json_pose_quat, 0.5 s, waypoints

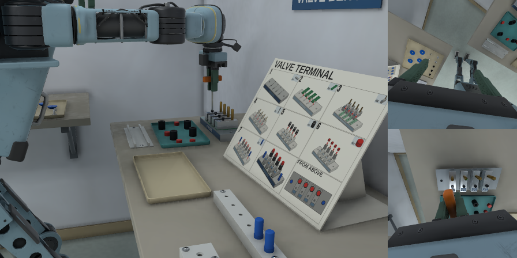R 640 -78 140, 0 0 -100, -6 -100 0, 15. L 330 279 391, 0 0 -100, 0 -100 0, 110. Base. Camera -84 -1206 381, 48 83 -28, 87 -50 -1
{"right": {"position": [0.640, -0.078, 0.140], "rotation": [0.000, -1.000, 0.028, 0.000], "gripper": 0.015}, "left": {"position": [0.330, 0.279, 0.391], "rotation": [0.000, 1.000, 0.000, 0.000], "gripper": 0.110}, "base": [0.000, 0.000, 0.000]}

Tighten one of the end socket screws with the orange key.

{"right": {"position": [0.640, -0.078, 0.137], "rotation": [0.000, -0.953, 0.303, 0.000], "gripper": 0.000}}
